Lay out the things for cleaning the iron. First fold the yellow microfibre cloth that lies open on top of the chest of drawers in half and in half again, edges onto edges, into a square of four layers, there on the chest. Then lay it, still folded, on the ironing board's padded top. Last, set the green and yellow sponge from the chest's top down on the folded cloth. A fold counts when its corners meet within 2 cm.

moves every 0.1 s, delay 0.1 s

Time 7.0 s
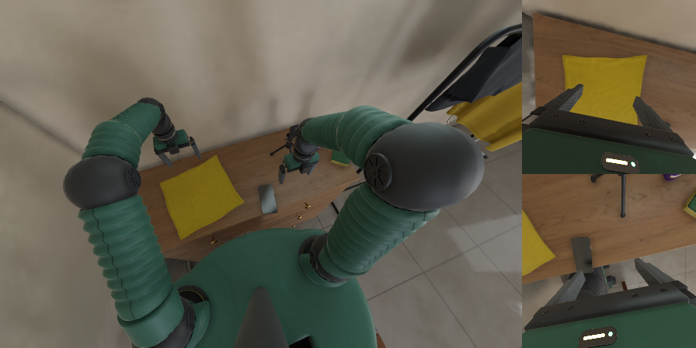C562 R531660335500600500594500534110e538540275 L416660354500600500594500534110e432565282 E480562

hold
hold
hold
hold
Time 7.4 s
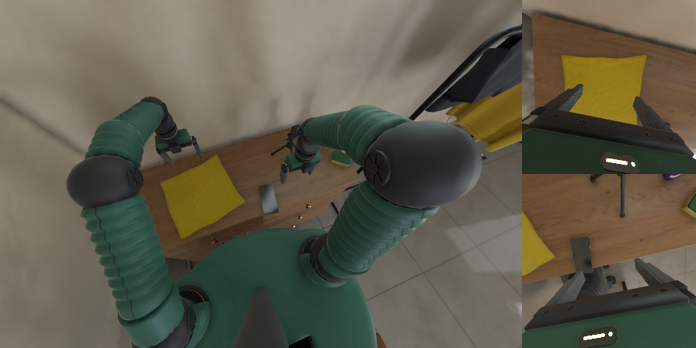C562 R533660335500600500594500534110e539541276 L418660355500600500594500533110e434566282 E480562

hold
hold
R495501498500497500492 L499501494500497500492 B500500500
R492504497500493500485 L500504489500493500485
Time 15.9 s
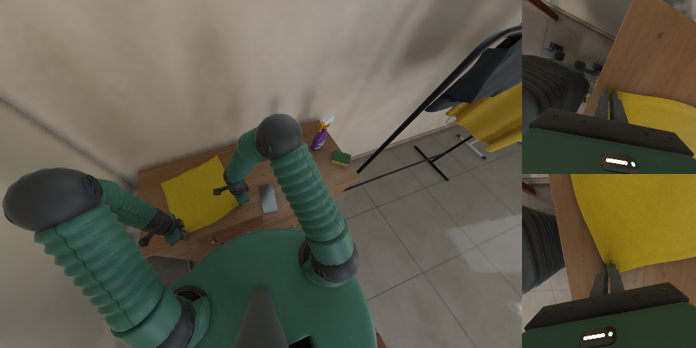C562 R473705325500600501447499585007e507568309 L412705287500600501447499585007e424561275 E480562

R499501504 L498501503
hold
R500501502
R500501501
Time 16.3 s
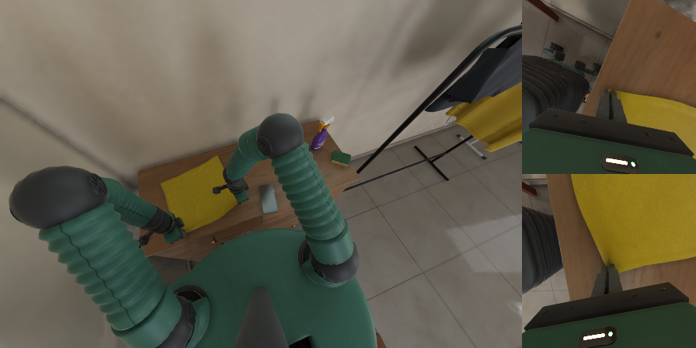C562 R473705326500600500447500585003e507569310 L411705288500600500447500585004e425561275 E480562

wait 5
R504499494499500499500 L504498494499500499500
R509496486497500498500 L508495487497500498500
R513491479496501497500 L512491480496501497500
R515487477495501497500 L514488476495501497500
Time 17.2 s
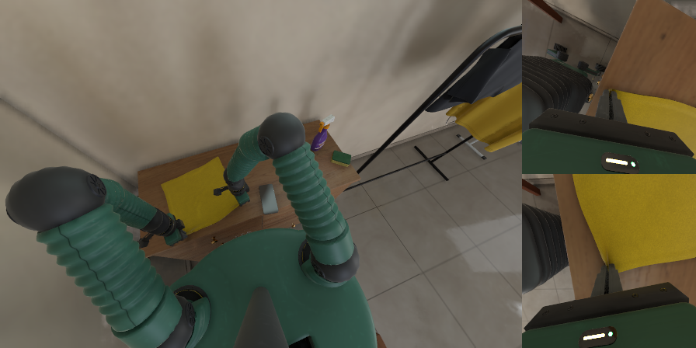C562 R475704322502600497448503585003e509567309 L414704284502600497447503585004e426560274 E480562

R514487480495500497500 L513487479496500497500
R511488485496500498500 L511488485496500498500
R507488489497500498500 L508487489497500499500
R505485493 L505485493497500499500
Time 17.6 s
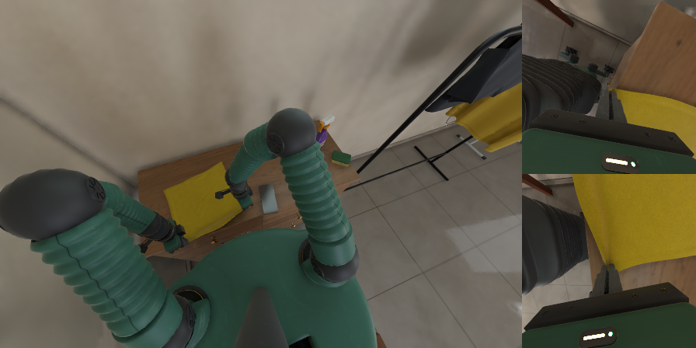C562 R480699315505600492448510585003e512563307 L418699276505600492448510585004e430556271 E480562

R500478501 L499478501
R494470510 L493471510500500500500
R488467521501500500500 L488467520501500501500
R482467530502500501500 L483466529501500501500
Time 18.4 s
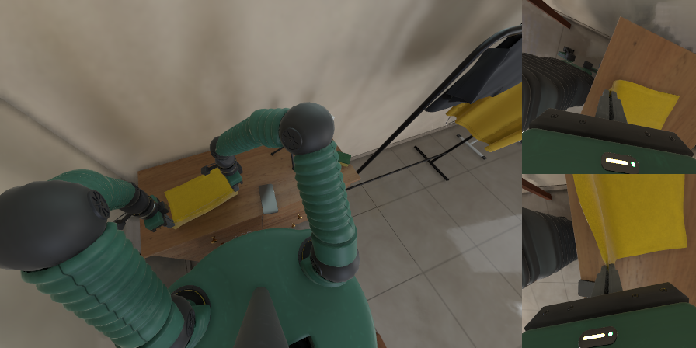C562 R469678333504600493448508585003e518559305 L408678294504600493448508585004e440548263 E480562

R475496542 L474496542502500502500
R476501540502500502500 L475500540503500501500
R478509537503500502500 L478508537503500501500
R480515534503500502500 L480515533503500502500
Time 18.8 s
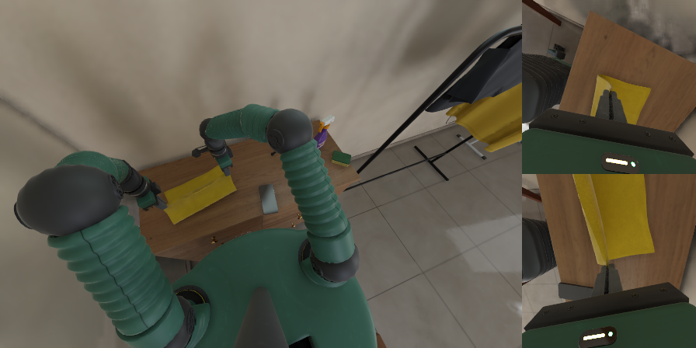C562 R458677350503600495448506585003e513568312 L397677311503600496448505585004e437555272 E480562

R483522528503500502500 L483522527
R487528523503500502500 L486527522503500502500
R491532516503500502500 L491531516503500502500
R495532509503500502500 L495531509503500502500
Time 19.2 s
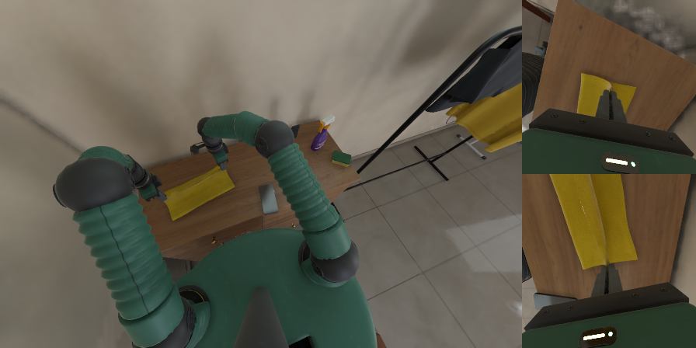C562 R452688361501600498448503585003e506582318 L390687322501600498448502585004e432565281 E480562

R498520504 L499520504
L500506500
R502499499
hold
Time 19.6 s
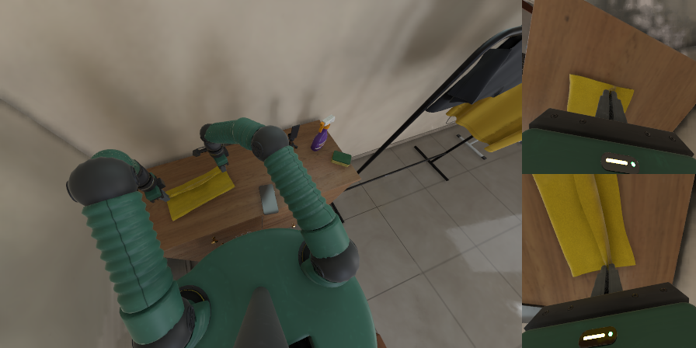C562 R450695363500600500448500585003e504588320 L389695324500600500448500585004e429571285 E480562

hold
hold
R496502505 L495503506
R491505511499500499500 L490506511499500499500
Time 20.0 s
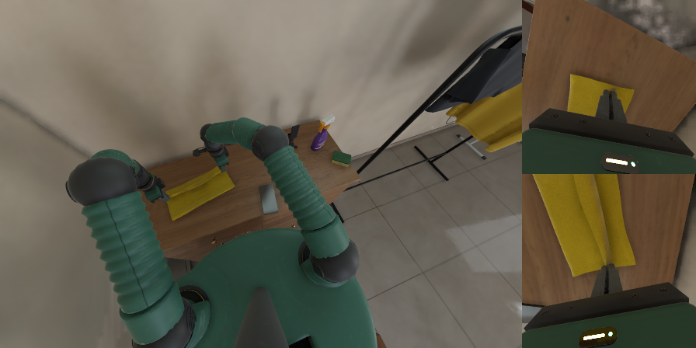C562 R450695363500600500448500585003e504588320 L388695325500600500448500585004e429571285 E480562

R489508514 L488508513
R490510513499500499500 L489510513499500499500
R494509510 L493509510499500500500
R497507508500500500516 L496507508500500500516
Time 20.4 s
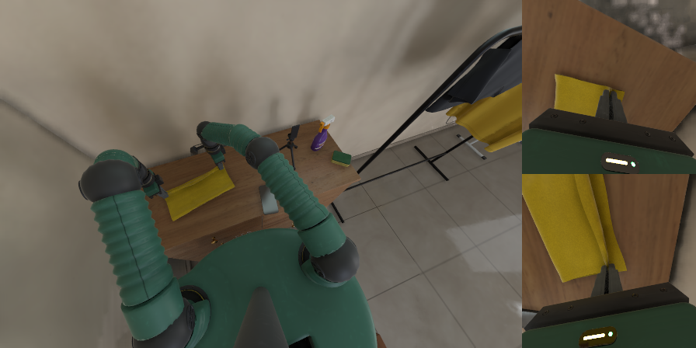C562 R446699369502600497448503585003e500600321 L384699330502600498448503585004e426579289 E480562

R497503507 L496502507
R496500508502500501527 L495499508501500501533
R495498509503500501500 L494497510503500502500
R495498510504500502528 L495497510504500503528
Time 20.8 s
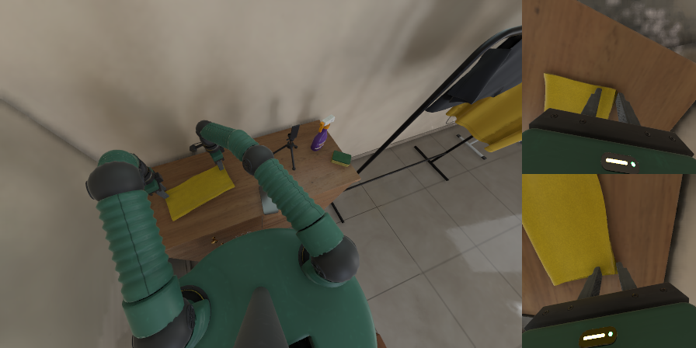C562 R443701373501600499448502585040e497609321 L381701334501600498448502585040e424583291 E480562

R495497508504500502500 L496497509504500503500
R497495506503500502512 L497496506503500502511
R500490502 L499490502
R502483498500500500500 L502483497500500500500
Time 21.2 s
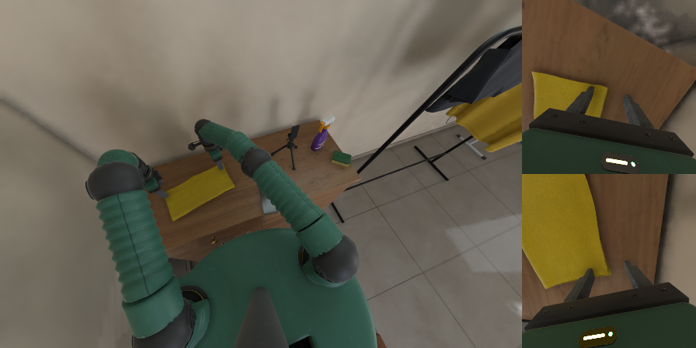C562 R441700376499600503448497585066e496611320 L379700337498600503448497585066e424583291 E480562

R504474494498500499500 L505474494498500499500
R507470491498500499496 L507469493498500499497
R509474488499502500500 L508474496498502499500
R510483484499505502493 L510483501498505500496
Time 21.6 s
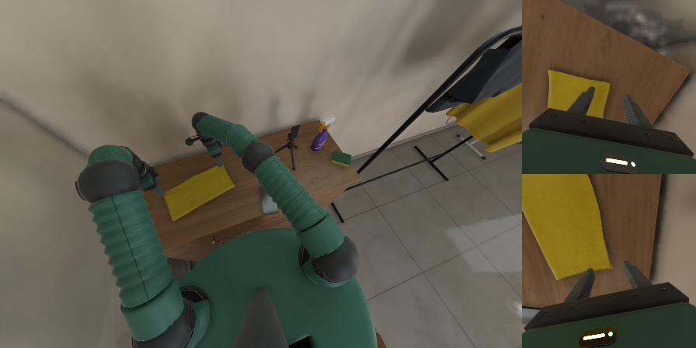C562 R442690374500600501448499585062e497604320 L381690336499600501448499586063e426577288 E480562

R512490481499511504500 L516489507498510501500
R514492478499515506497 L521492512498515502497
R516493477499517507500 L525493514498518502500
R516494477499518507500 L526494513499518502497
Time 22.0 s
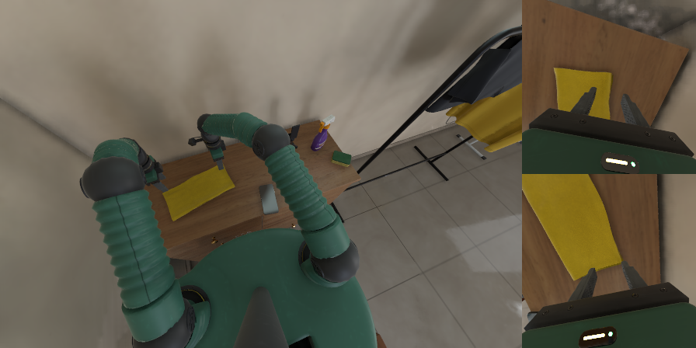C562 R447686366493600501464496593055e505586319 L387686339498600499464500593056e430575288 E480562

R514495478499518507500 L525495513499518502500
R512495480499518507495 L525496514499518502500
R512496482499518507500 L524496514499518503500
R512496483499517507497 L524496514499518503495
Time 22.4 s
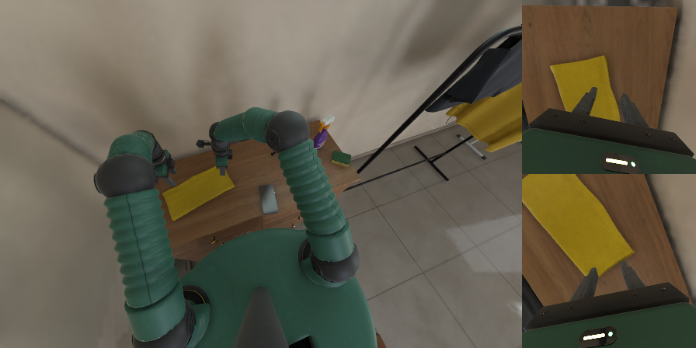C562 R452684358483599504491494599050e512572315 L398684346494600498490501599053e435574289 E480562

R512497484500517507500 L526496514499518502500
R511497485500518506497 L526497514499518502497
R509497487499518506500 L526498514499518502500
R508497489499517507500 L527498514499518502500
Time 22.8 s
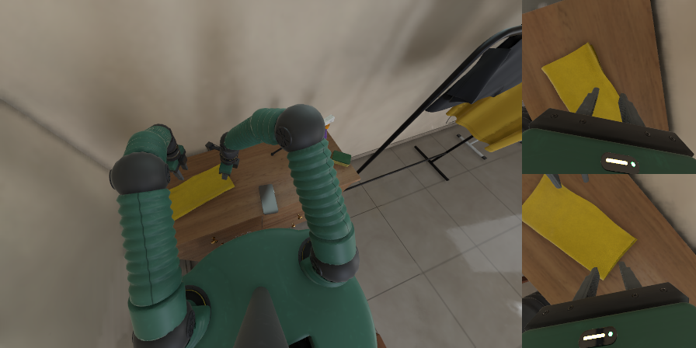C562 R456684352475596510518495598044e516564310 L408683352490600498517503599045e441575291 E480562

R508499493500517507500 L527500515499517502500
R507501495500518507500 L528501515499517502500
R506504497500518507500 L530505515499518502500
R506507497500518507500 L530508515499518503500
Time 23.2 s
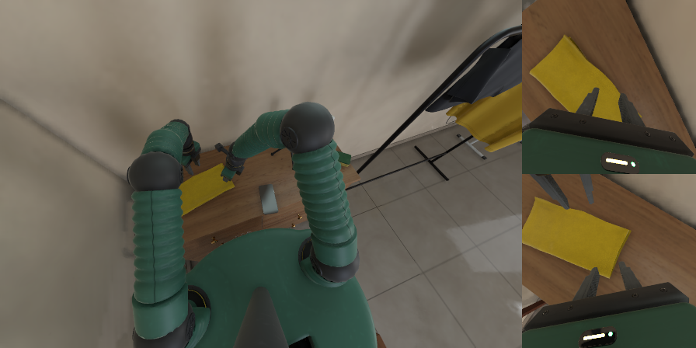C562 R459684349469593517543498590044e518559306 L420684359487599499542506591045e446577293 E480562

R505509498500517507500 L530510516499518503500
R505510498500517507500 L530511515499518502500
R505512498500518507500 L531513515499518502500
R506513499500518507500 L531514516499518502500
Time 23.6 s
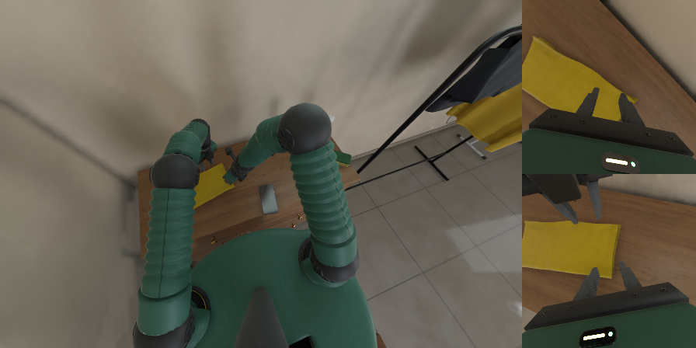C562 R461688349465590524563504578044e517560306 L431689365484599501562510578045e452583296 E480562

R506514499500517507500 L531515516499518502500
R505514499500516506500 L530515515499516502500
R504511499500513505500 L524512511500513502500e503520506
R503507498500509503500 L516508507500509501500e497514503
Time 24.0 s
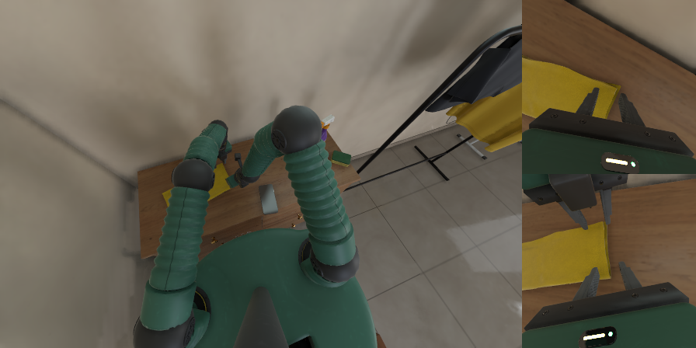C562 R463694349463587533580511559044e514563308 L444696372481598503579514559045e458594299 E480562

R501502499 L507503504
hold
R500499499
L500498498
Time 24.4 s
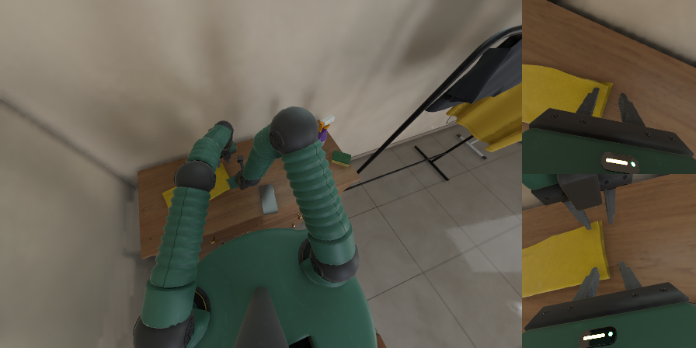C562 R464697349464586536584513553044e514565309 L448698374480598504584515553045e457597300 E480562

hold
hold
R498499498 L499498498
R497499498 L498498498
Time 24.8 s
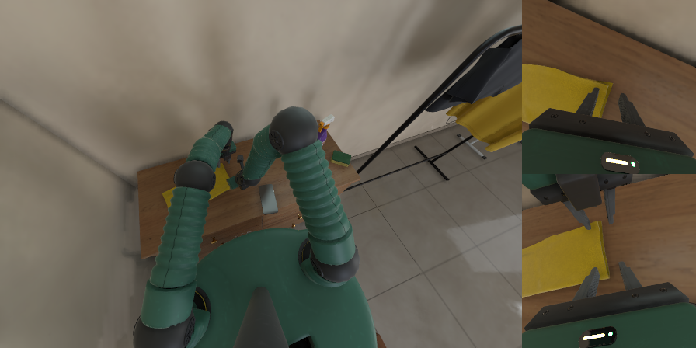C562 R464697349464586536584513553044e513565309 L448698374481598504584514553045e457597300 E480562

hold
hold
L500498498
hold
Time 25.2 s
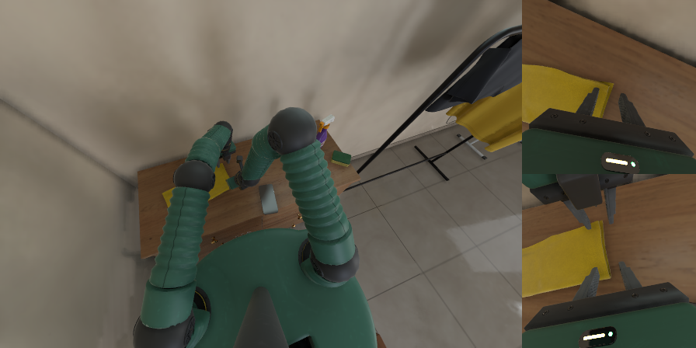C562 R463697349464586536584513553044e513565309 L448698374481598504584514553045e457597300 E480562

R499499499 L500500499501501500500
R498501499500501501500 L499502499
R497503500 L499505499
R496504501 L499507499
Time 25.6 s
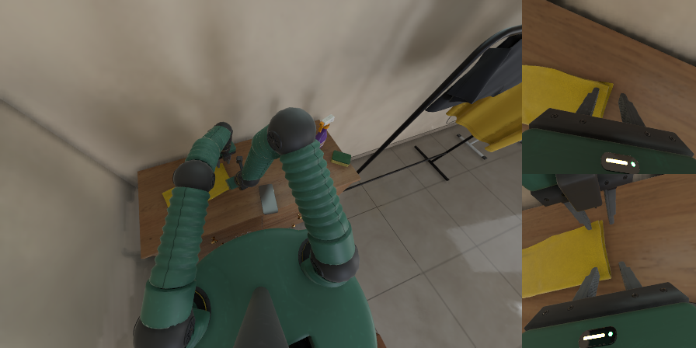C562 R463698349463586536584514552044e513566310 L448699374481598505584514552045e457596300 E480562

R496503500 L498508499
R496504499 L498508499
R496504500 L499507499
R496504501 L499506499
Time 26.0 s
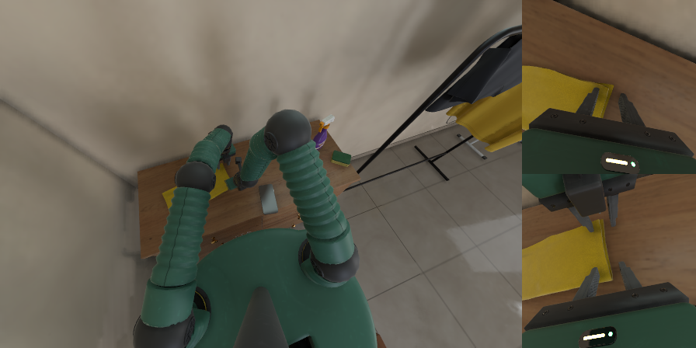C562 R462700349463586536584514552044e511568311 L447702374481598505584514552045e457599301 E480562

R497503501 L499505499
R499502500 L499503499500501499500
R499500500
R499500501 L499502498500500500500
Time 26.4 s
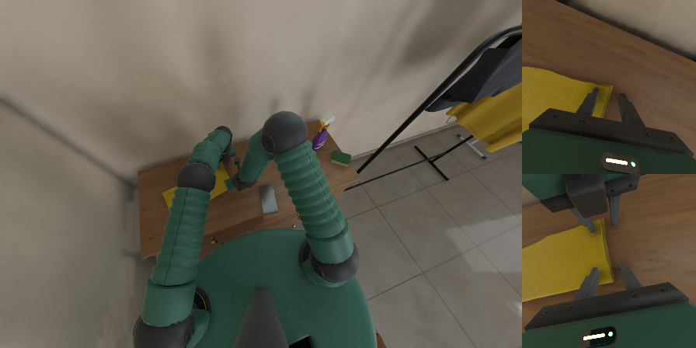C562 R460702350463586536584514552044e510570312 L447704375482598505585513552045e456601302 E480562

L499502498
R500500500
hold
hold
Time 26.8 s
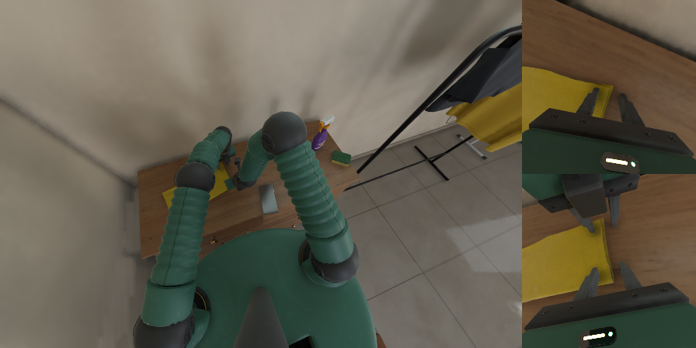C562 R460702350463586536584514552044e510570313 L447704375482598506585513552045e456600302 E480562

hold
hold
R499500500
R499501501
R499501501
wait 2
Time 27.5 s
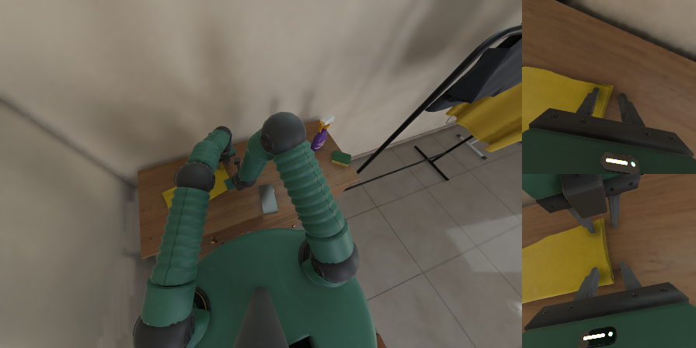C562 R460703351463586536584514552044e509571313 L447704375482598506585513552045e456600302 E480562

hold
R499500499
R499501500
R499501500
R499501501 L499503498
hold
